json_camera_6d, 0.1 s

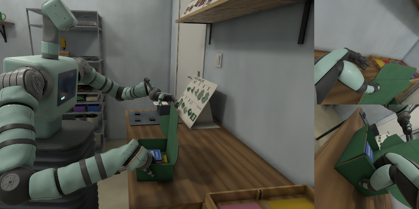R -17 245 769, 32 84 45, 11 -50 86, 5, tips 11 31 104, 14 46 104, 4 49 104. L 50 5 953, 4 54 -84, -100 -1 -5, 45, tips 12 -10 104, 18 -67 105, 3 -68 105. Camera 1276, 2 -96 -27
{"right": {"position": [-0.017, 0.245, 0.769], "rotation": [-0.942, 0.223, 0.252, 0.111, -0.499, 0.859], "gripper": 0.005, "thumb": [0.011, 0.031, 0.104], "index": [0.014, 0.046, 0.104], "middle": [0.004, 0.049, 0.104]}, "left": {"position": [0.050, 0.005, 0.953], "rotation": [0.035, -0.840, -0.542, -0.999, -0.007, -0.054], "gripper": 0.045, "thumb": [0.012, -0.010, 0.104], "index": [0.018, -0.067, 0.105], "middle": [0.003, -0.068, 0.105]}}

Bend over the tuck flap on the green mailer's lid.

{"right": {"position": [-0.017, 0.246, 0.770], "rotation": [-0.942, 0.220, 0.255, 0.115, -0.502, 0.857], "gripper": 0.000, "thumb": [0.022, 0.058, 0.091], "index": [0.016, 0.032, 0.097], "middle": [0.004, 0.038, 0.099]}, "left": {"position": [0.053, -0.002, 0.937], "rotation": [0.030, -0.860, -0.510, -0.999, -0.003, -0.053], "gripper": 0.045, "thumb": [0.012, -0.011, 0.104], "index": [0.018, -0.067, 0.105], "middle": [0.003, -0.068, 0.104]}}
